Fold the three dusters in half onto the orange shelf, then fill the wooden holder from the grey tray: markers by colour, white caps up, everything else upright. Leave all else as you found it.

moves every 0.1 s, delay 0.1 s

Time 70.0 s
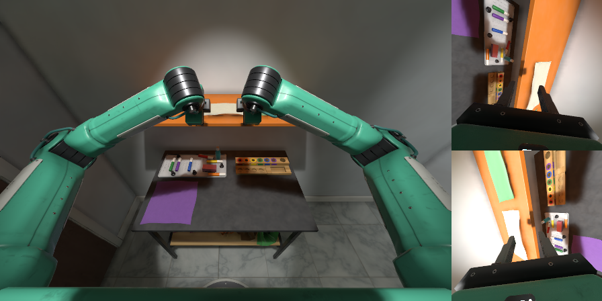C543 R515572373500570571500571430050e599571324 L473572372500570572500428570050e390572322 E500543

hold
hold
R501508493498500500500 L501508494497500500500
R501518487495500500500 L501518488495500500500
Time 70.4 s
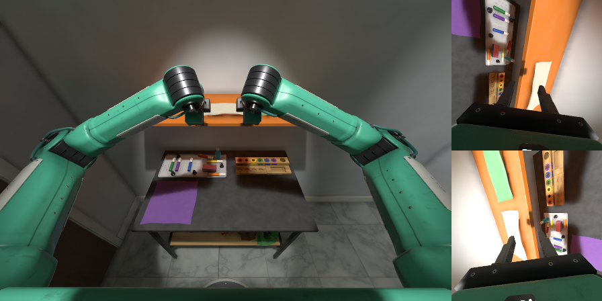C543 R515573372500571570500570429050e599572323 L474574372500571570500430571050e390573322 E500543

R502530482492500500500 L500530482492500500500
R502538478489499500500 L499538477489500500500
R501543476488499500500 L499542476487500500500e496520494
R500544477488500500500 L500542479487500500500
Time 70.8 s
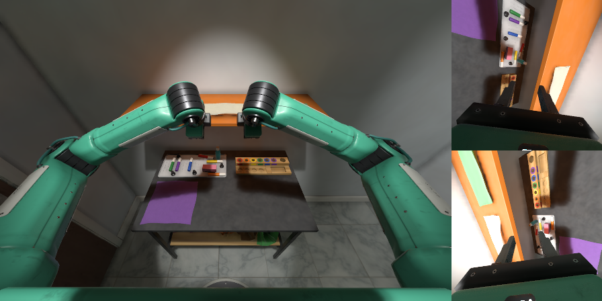C543 R516588364499580560501560420050e601580321 L473588363500581559500441581050e389581320 E500543

R500545481488500500500 L500543483488500500500
R500546485487500500500 L500546486488500500500
R501548489487500500500e503522491 L500547490487500500500
R501549492488500500500e503520491 L499547492487500500500
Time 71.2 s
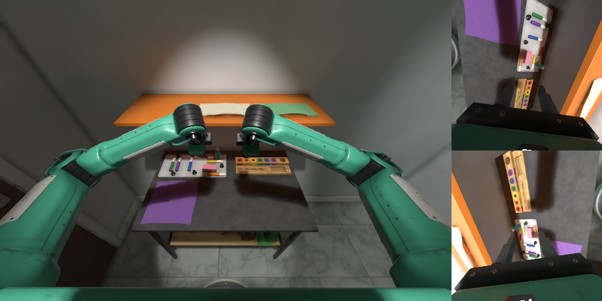C543 R516608358500590544501544410050e602591318 L473608358500590544500456590050e388590316 E500543

R502549494488500500500 L498546494488500500500
R501547495488500500500 L499547494488500500500
R501546496488500500500 L499546494488500500500
R501546496488500500500 L499546494488500500500
